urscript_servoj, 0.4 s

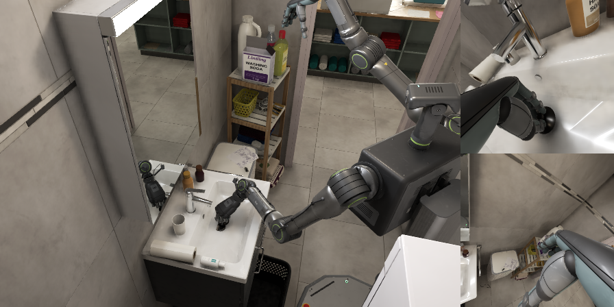R joints 122 6 34 13 -114 27, 708 50 947, 0 0 -100, 100 0 0, 114, tips 18 -13 147, 25 124 148, 5 125 149, -15 125 145, -33 123 122. L joints 20 12 70 -27 -87 91, 618 463 38, 4 3 -100, -5 -100 -4, 8, tips 17 -38 148, 29 -64 150, 8 -63 148, -12 -49 69, -25 -48 62. Torso joints 916. Camera -412 1007 1532, 65 -37 -66, -50 -87 -1
servoj([2.1258, 0.1086, 0.5949, 0.2323, -1.9971, 0.4761]) # right
rq_move(0) # right
set_thumb([0.018, -0.013, 0.147]) # right
set_index([0.025, 0.124, 0.148]) # right
set_middle([0.005, 0.125, 0.149]) # right
set_ring([-0.015, 0.125, 0.145]) # right
set_little([-0.033, 0.123, 0.122]) # right
servoj([0.3528, 0.2101, 1.2181, -0.4683, -1.5164, 1.5908]) # left
rq_move(237) # left
set_thumb([0.017, -0.038, 0.148]) # left
set_index([0.029, -0.064, 0.150]) # left
set_middle([0.008, -0.063, 0.148]) # left
set_ring([-0.012, -0.049, 0.069]) # left
set_little([-0.025, -0.048, 0.062]) # left
set_torso([0.916])

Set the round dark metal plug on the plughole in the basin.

servoj([2.1246, 0.1094, 0.5964, 0.2326, -1.9977, 0.4755]) # right
servoj([0.3352, 0.2453, 1.1884, -0.4471, -1.5012, 1.6436]) # left
rq_move(254) # left
set_thumb([0.020, -0.051, 0.144]) # left
set_index([0.027, -0.053, 0.146]) # left
set_middle([0.007, -0.060, 0.147]) # left
set_ring([-0.012, -0.050, 0.067]) # left
set_little([-0.025, -0.049, 0.061]) # left
